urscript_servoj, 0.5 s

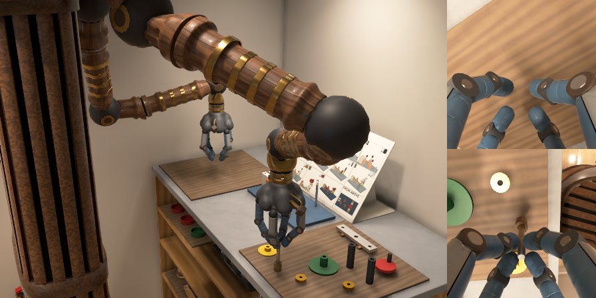R joints 63 72 -131 124 50 -69 -55, 430 -244 107, 0 0 -100, -64 77 0, 16, tips 0 -17 179, 17 0 179, 0 19 179, -19 0 179. L joints 85 29 -89 105 30 -103 26, 550 391 108, 0 0 -100, -97 -25 0, 33, tips 0 26 178, 27 0 179, 0 -26 178, -27 0 179. Torso joints 604. Base. Camera -222 -1219 826, 41 83 -36, 89 -45 -1
servoj([1.1077, 1.2593, -2.2856, 2.1620, 0.8703, -1.2119, -0.9586]) # right
rq_move(234) # right
set_thumb([0.000, -0.017, 0.179]) # right
set_index([0.017, 0.000, 0.179]) # right
set_middle([0.000, 0.019, 0.179]) # right
set_ring([-0.019, 0.000, 0.179]) # right
servoj([1.4789, 0.5026, -1.5485, 1.8298, 0.5180, -1.8057, 0.4530]) # left
rq_move(212) # left
set_thumb([0.000, 0.026, 0.178]) # left
set_index([0.027, 0.000, 0.179]) # left
set_middle([0.000, -0.026, 0.178]) # left
set_ring([-0.027, 0.000, 0.179]) # left
set_torso([0.604])
set_base([0.000, 0.000, 0.0000])

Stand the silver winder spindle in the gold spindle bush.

servoj([1.1103, 1.2720, -2.2741, 2.1812, 0.8819, -1.2220, -0.9548]) # right
rq_move(255) # right
set_thumb([0.000, -0.008, 0.178]) # right
set_index([0.007, 0.000, 0.177]) # right
set_middle([0.000, 0.008, 0.177]) # right
set_ring([-0.009, 0.000, 0.177]) # right
set_index([0.027, 0.000, 0.180]) # left
set_ring([-0.026, 0.000, 0.179]) # left
set_base([0.000, 0.000, -0.0002])
